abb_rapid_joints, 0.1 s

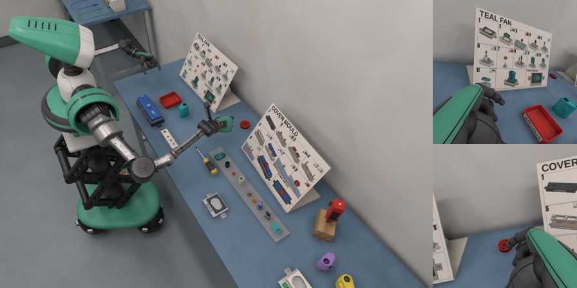R joints 27 64 -22 96 76 -36 48, 597 -317 139, 28 67 -68, 93 -37 2, 56, tips 15 -1 124, 15 95 126, 6 43 74, -10 40 66, -21 39 60. L joints -3 56 8 106 106 -53 8, 462 264 123, -7 -81 -58, -100 9 0, 51, tips 16 -1 125, 15 -92 126, 6 -43 74, -10 -40 66, -21 -39 59. Torso joints 255. Base. Camera 6 -1195 1237, 34 54 -77, 85 -52 1
T_ROB_R: MoveAbsJ [27.2,63.7,-22.2,95.9,75.9,-36.0,47.5], vmax, fine, tool0;
T_ROB_R: g_MoveTo 55.8;
T_ROB_R: Set_thumb [14.7,-1.5,124.4];
T_ROB_R: Set_index [14.8,95.4,125.8];
T_ROB_R: Set_middle [6.1,43.2,73.8];
T_ROB_R: Set_ring [-9.9,40.4,65.8];
T_ROB_R: Set_little [-21.5,39.1,59.7];
T_ROB_L: MoveAbsJ [-3.3,55.6,7.7,105.7,105.7,-53.4,8.2], vmax, fine, tool0;
T_ROB_L: g_MoveTo 51.4;
T_ROB_L: Set_thumb [15.5,-1.3,124.7];
T_ROB_L: Set_index [15.3,-92.1,125.7];
T_ROB_L: Set_middle [6.4,-43.3,73.9];
T_ROB_L: Set_ring [-9.8,-40.2,66.1];
T_ROB_L: Set_little [-21.1,-39.5,59.3];
Set_torso [255.3];
Set_base [0.0,0.0,0.0];

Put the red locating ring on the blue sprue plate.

T_ROB_R: MoveAbsJ [29.5,60.2,-23.4,97.7,54.3,-39.3,69.2], vmax, fine, tool0;
T_ROB_R: g_MoveTo 55.4;
T_ROB_R: Set_thumb [14.7,-0.5,124.3];
T_ROB_R: Set_middle [5.8,43.3,73.5];
T_ROB_R: Set_ring [-10.2,40.0,65.3];
T_ROB_R: Set_little [-21.4,39.2,59.5];
T_ROB_L: MoveAbsJ [-3.4,55.6,7.8,105.7,105.8,-53.4,8.2], vmax, fine, tool0;
T_ROB_L: g_MoveTo 51.6;
T_ROB_L: Set_thumb [15.6,-1.4,124.7];
T_ROB_L: Set_middle [6.4,-43.4,73.8];
T_ROB_L: Set_ring [-9.9,-40.2,65.8];
T_ROB_L: Set_little [-20.8,-39.5,59.4];
Set_base [0.1,-0.1,0.0];
